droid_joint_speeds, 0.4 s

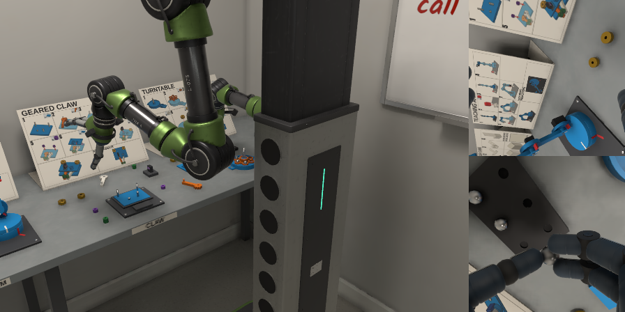R joints -1 5 91 -24 -63 -142, 558 -250 73, 0 0 -100, -84 54 0, 5, tips 0 -12 129, 12 9 131, -12 12 131. L joints 19 -16 133 1 -100 -4, 464 341 232, 80 21 -56, -54 -14 -83, 126, tips 0 75 145, 12 -74 147, -12 -74 147. Torso joints 686. Base. Camera -733 751 692, 70 -59 -39, -65 -76 -1

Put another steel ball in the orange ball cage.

[0.02, -0.36, 0.50, 0.05, -0.11, -0.10, 1.00, 0.000, 0.000, 0.000, 0.000, -0.003, 0.000, 0.000, 0.000, 0.000, 0.00, 0.00, 0.00, 0.00, 0.00, 0.00, 0.00, 0.000, 0.000, 0.000, 0.000, 0.000, 0.000, 0.000, 0.000, 0.000, 0.000, 0.000, 0.000, 0.000]
